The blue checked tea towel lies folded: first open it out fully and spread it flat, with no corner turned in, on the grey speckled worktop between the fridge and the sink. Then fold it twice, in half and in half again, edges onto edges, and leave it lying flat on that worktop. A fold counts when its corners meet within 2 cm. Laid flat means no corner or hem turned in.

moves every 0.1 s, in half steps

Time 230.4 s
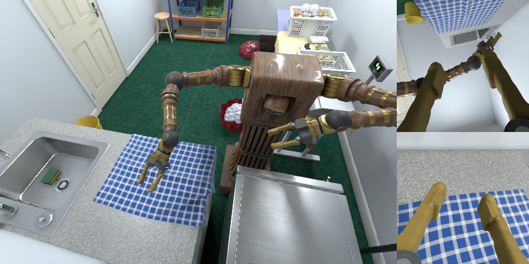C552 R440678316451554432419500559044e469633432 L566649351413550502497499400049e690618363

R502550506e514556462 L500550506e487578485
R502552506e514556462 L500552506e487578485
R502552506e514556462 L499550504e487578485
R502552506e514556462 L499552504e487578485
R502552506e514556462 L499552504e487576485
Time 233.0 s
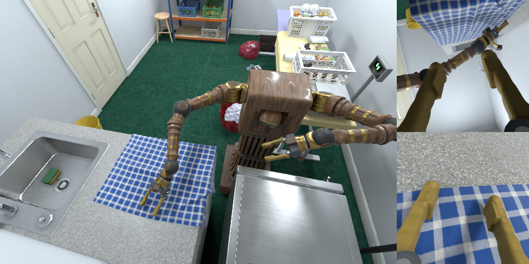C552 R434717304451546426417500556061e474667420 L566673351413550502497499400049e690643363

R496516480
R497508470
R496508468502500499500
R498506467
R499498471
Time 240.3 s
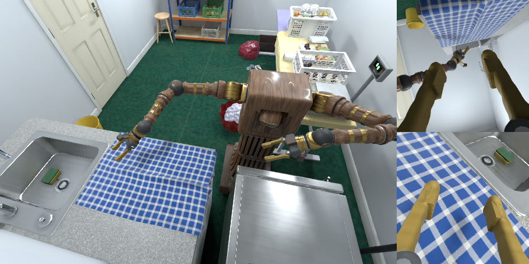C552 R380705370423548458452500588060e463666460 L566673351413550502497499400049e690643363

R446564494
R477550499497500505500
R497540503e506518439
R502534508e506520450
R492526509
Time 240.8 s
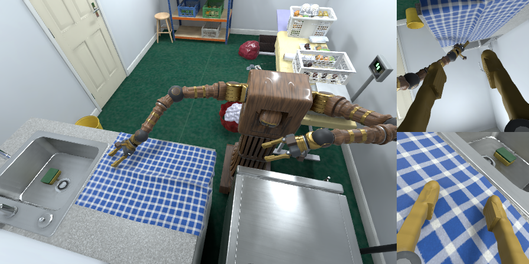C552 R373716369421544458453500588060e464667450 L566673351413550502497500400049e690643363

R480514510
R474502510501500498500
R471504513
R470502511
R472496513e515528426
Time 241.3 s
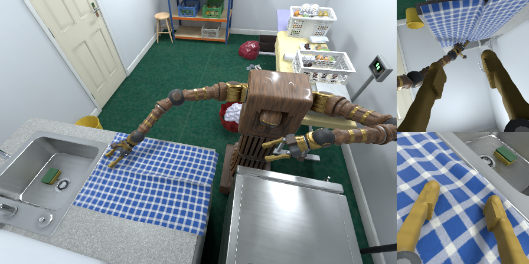C552 R368718369421545458453500588060e465668443 L566673351413550502497500400049e690643363

R485464513
R504428513500500500497
R540408515502500499500
R574412517503498497493
R595422517504498493500
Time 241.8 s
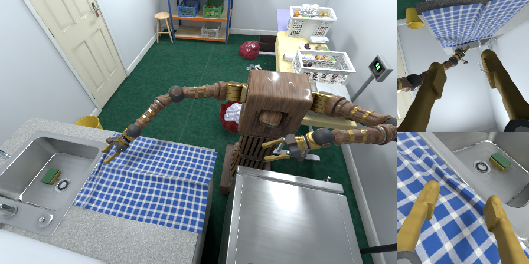C552 R366708370422546458452499588060e464663449 L566673351413550502497500400049e690644363

R608426517503496491489
R614424515505494490500
R618426516507494489491e501506544
R617426514509494487500e501504523
R617428514509494487500e500500508
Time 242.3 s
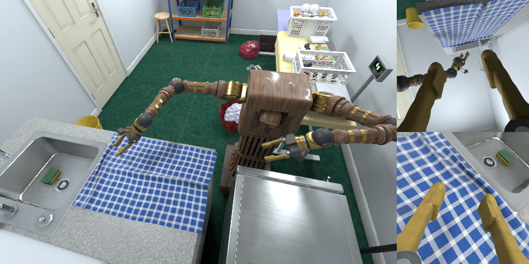C552 R391691371427553457449500586045e464667467 L566673351413550502497500400049e690644363

R594442513
R557464510
hold
R508496506501500498500
hold
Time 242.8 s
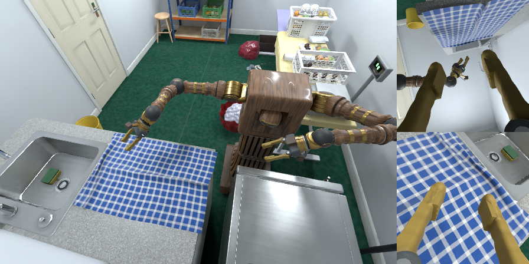C552 R403684372430557457447500585045e464670470 L566673351413550502497500400049e690643363

R502498508
R509500503501500496500
R540502488502506485500
R575504471501514475503
R602506456503518468503
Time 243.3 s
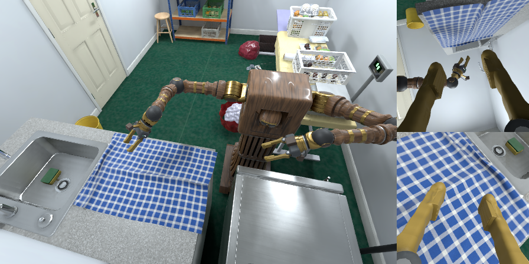C552 R408684369433562459450503587046e464665467 L566673351413550502497500400049e690643363

R611508453503520463500
R613508453503520461500
R613506453503522461500
R613506453503522461500
R613508453503520461500e534438393
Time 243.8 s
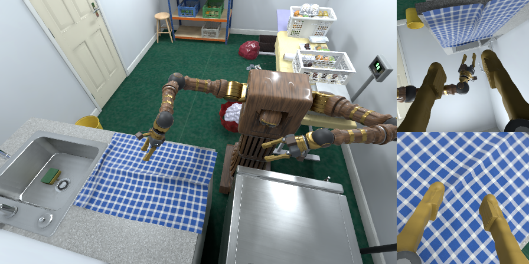C552 R431686358446579470466513593048e467648454 L566673351413550502497499400049e690643363

R613508453500520460503e536452393
R611510453503520461504e538462392
R610518456505522463500e542468391
R607528459508524466500e543478388
R601534463509524468500e546486390
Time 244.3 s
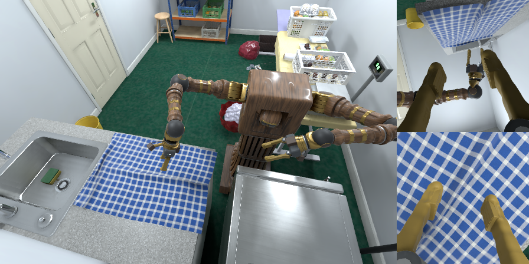C552 R454689347465591480486516598052e473640438 L566673351413550502497499400049e690643363

R600536465511524469504e546498390
R600538465511526469500
R602538464511526469500
R602538464511526469500
R602536464510524470504
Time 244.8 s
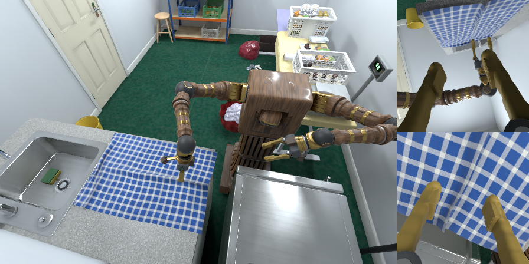C552 R476698339484598493508508599056e481639422 L566673351413550502497499400049e690643363

R600536465510524470500
R593534469510524472500e553540406
R565524480
R535512491503508491500
hold
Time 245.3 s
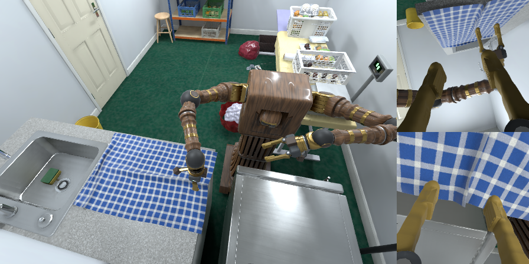C552 R492704332500600501522500597060e487642411 L566673351413550502497500400049e690643363

hold
R500498506
hold
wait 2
R498496507
hold
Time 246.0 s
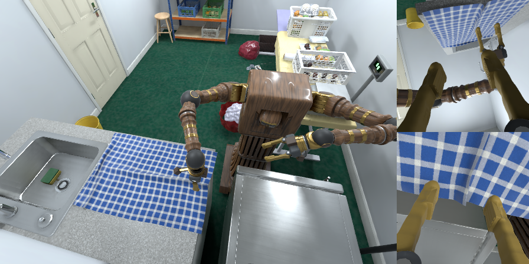C552 R492704332500600500522500597060e487642411 L566673351413550502497500400049e690644363

hold
hold
R502502506500500500493
R501520510
R501542516500500500490
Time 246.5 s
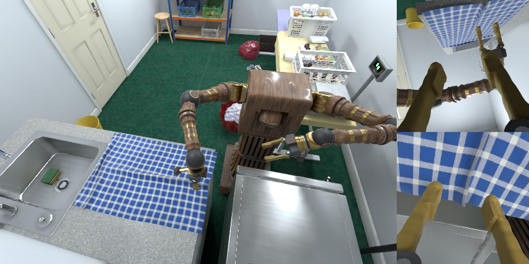C552 R492704332500600500522500597053e487643411 L566673351413550502497500400049e690643363

R502558520
R502562520
R501552516
R502542512
R500534508
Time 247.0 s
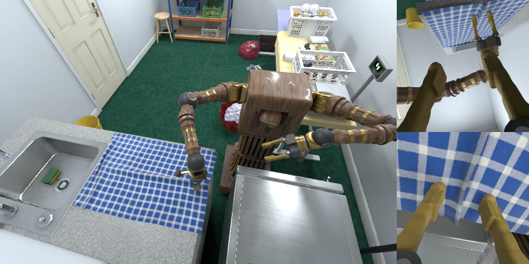C552 R492716335500600500522500597046e484646413 L566673351413550502497500400049e690644363

R502530506498502501507
R504520505
R509510503500500500513
R511502503500500500500e517524468
R513502502500500500507
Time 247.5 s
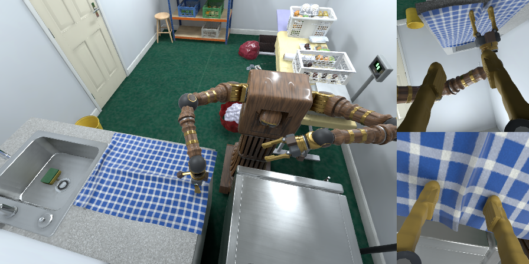C552 R493720335500600500523500597059e484647412 L566673351413550502497500400049e690643363

R513502502
R513502502500500500506
R515502502
R513502502
R511502503
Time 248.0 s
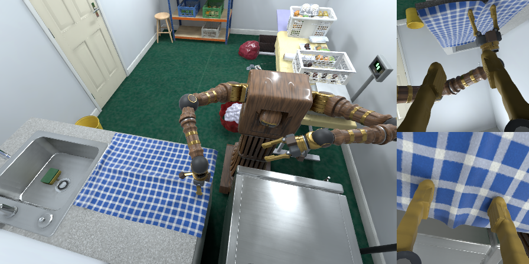C552 R496720334500600500523500597072e484648411 L566673351413550502497500400049e690644363

R507496504
R504470505
R500440506500500500490
R490420507
R478418509500500500484
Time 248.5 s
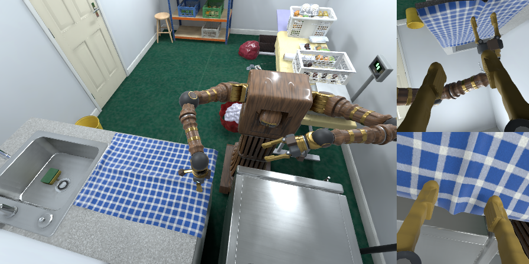C552 R495711334500600500523500597058e485644412 L566673351413550502497500400049e690644363

R468422510
R468428510
R476448510
hold
hold
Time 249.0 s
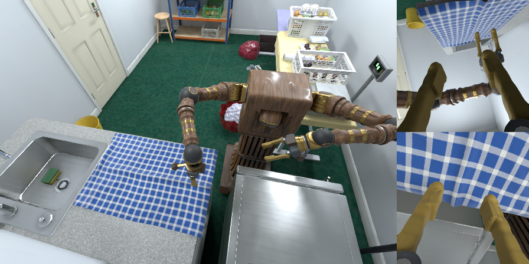C552 R490700335500600500523500597050e485640415 L566673351413550502497500400049e690644363

hold
hold
R502498506
hold
hold
R503498503
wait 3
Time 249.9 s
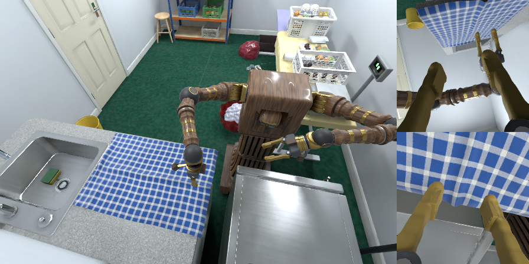C552 R490700335500600500523500597050e486640414 L566673351413550502497500400049e690644363

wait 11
R513530500500500500497e515534460
R525562494500500500495
R534588489
R536590487
R525572492
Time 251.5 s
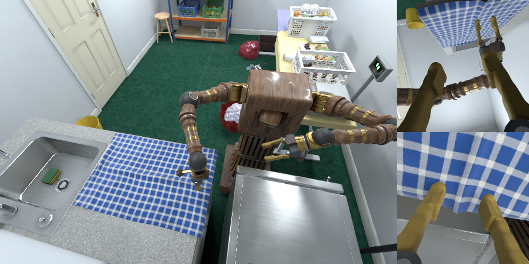C552 R495712332500600501523499597045e486645411 L566673351413550502497500400049e690643363

R514550498
R505534503
R502526506
hold
hold
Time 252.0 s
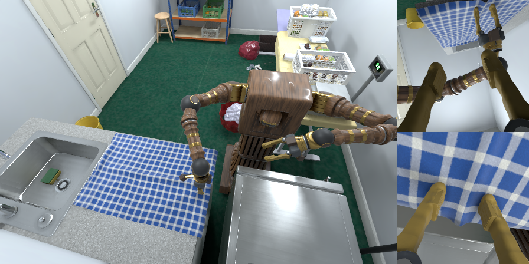C552 R497720332500600500523500597045e486648409 L566673351413550502497500400049e690643363

hold
R500502506
R500498506500502500491
hold
R499498504500502500490
R499498504500504500491
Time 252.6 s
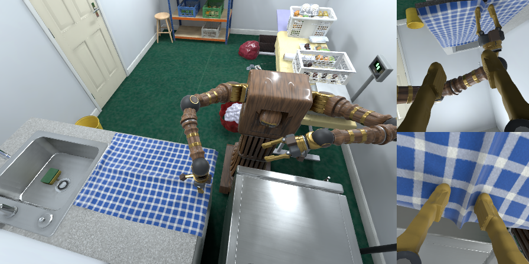C552 R496720332500600500523500597034e486647409 L566673351413550502497500400049e690644363

R501498504500504500490
R502496506500504500490
R502496506500504500490
R500496506500504500493
R499498504500504500486
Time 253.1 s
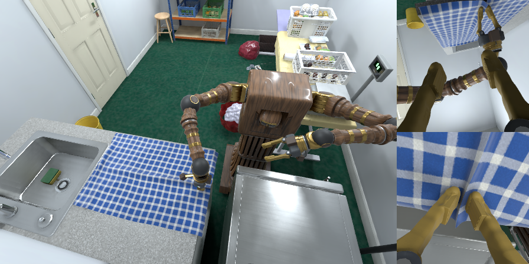C552 R497720332501600500526500597010e487647409 L566673351413550502497500400049e690644363

hold
R501498504501504502500
hold
R502500506500504500500
hold
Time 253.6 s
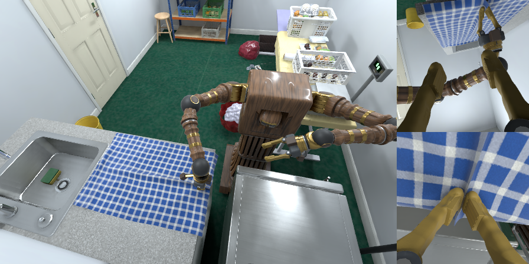C552 R497720331500600500529500596002e487647409 L566673351413550502497500400049e690644363

hold
hold
R499498504
hold
hold
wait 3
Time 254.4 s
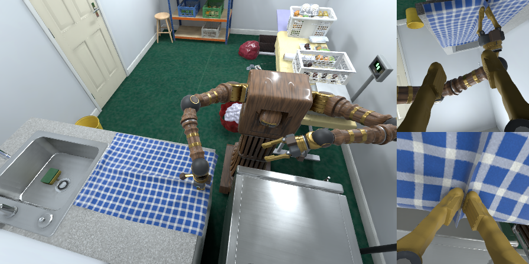C552 R496720332501600500529500596002e487647409 L566673351413550502497500400049e690644363

hold
hold
hold
hold
hold
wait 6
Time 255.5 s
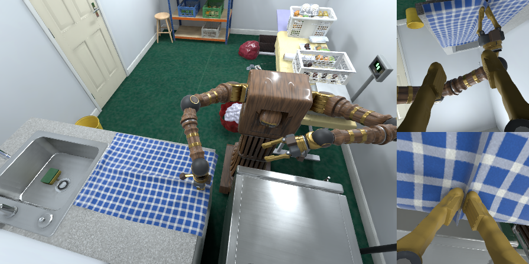C552 R496720332501600500529500596002e487647409 L566673351413550502497500400049e690644363

hold
hold
hold
hold
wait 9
R500500506501500502500
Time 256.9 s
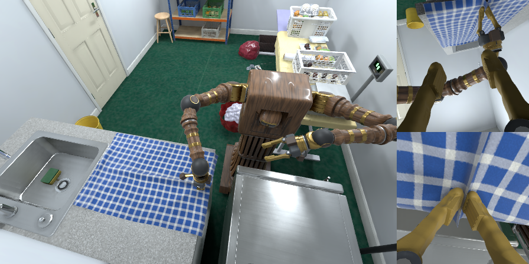C552 R496720332501600500529500596002e487647409 L566673351413550502497500400049e690644363

hold
hold
hold
hold
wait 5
R506478505
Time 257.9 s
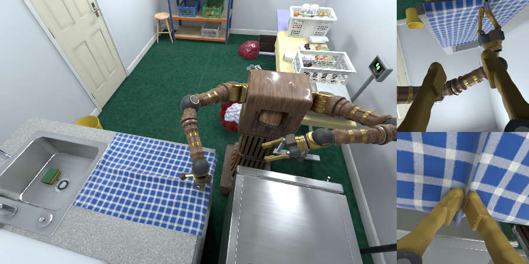C552 R496720332500600500529500596002e487647409 L566673351413550502497500400049e690644363

R507460504e520508475 L496502501
R511444503 L477520480501502502500e465534473
R515442502 L454542453500506506500e441552459
R533446498500498500500 L436558434500508508500
R553454494498496501500 L431564427500508508500
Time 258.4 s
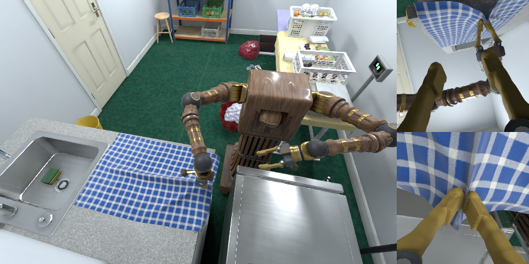C552 R500709331501600500529500596002e488644409 L558680343412547506494501400049e683648359

R567456494499492502500 L431566427499508509500
R574458494499492502500 L430564427499508509500
R573460492501492502500 L430566427499510511500
R569464493500494500500e547504456 L430564429501508510500e390628482
R551472497e543508457 L435556453500506508500
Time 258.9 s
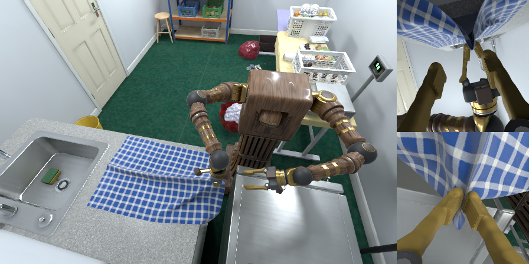C552 R515701329499600499524501597002e495638406 L544694327410542512487501401049e666669352

R528486502500498500500e533516463 L439544477499502504500
L438536496
R502496506 L442528503
L460520506
hold
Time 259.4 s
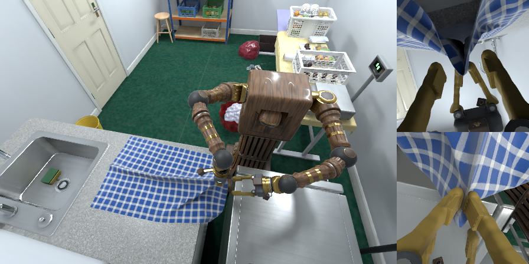C552 R517700328499600500523500597002e496638405 L532701325410541513486501401049e652677352

hold
hold
hold
hold
L503496503
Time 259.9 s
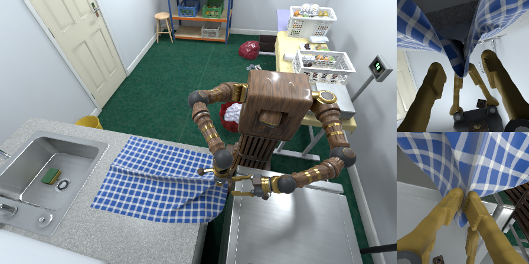C552 R517700328499600499523501597002e496638405 L532701325410541513486500401049e652677352

L502494501
L502494501
hold
hold
L501498504
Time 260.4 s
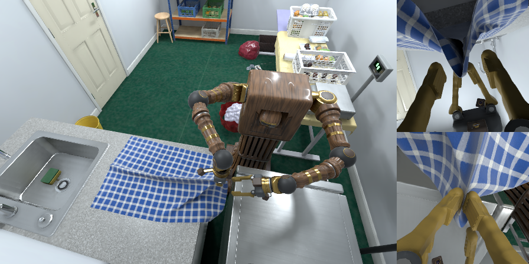C552 R517700328499600500523500597002e496638405 L532701324410541513486500401049e651677352

hold
hold
hold
hold
hold
hold
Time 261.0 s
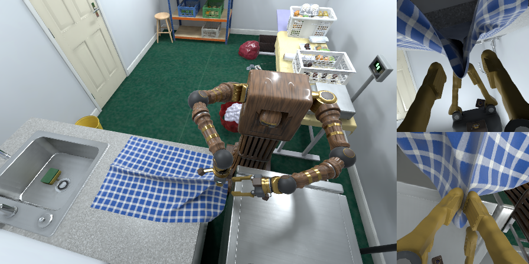C552 R517700328500600500523501597002e496638405 L532701324410541513486500401049e651677352

hold
hold
hold
hold
hold
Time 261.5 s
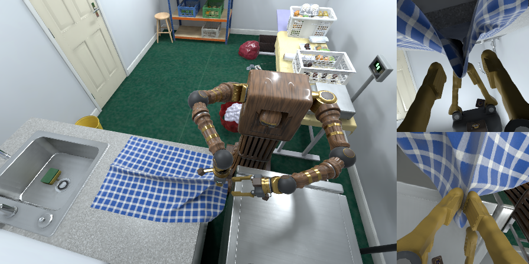C552 R517700328500600500523500597002e496638405 L532701324410541513486500401049e651677352

hold
hold
hold
hold
hold
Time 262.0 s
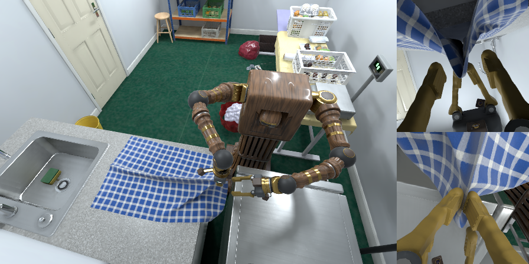C552 R517700328500600500523501597002e496638405 L532701324410541513486500401049e651677352

L500496506500500500497
L486496510
L472496517498500501496
L458496521
L456496522498500499486
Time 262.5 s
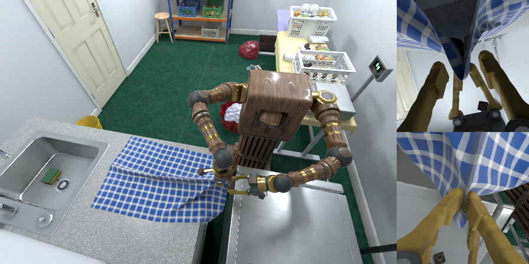C552 R517700328499600500523501597002e496638405 L527701326410541513486500401039e648677352

L469496516
L485496513498500499482
L494496508496500501500
L498496507496502501491
L498498507496502501493
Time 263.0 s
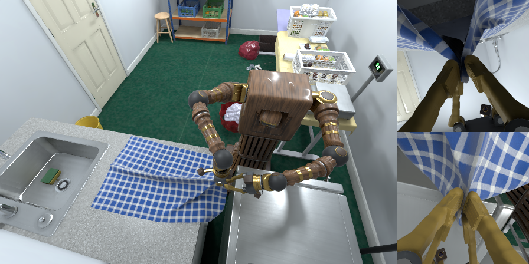C552 R517700328499600500523500597002e496638405 L523701327410541513485498401005e644677353

L498498507496502499500
L500498506496500499495
L502496506496500501500
hold
L502496506498500501500
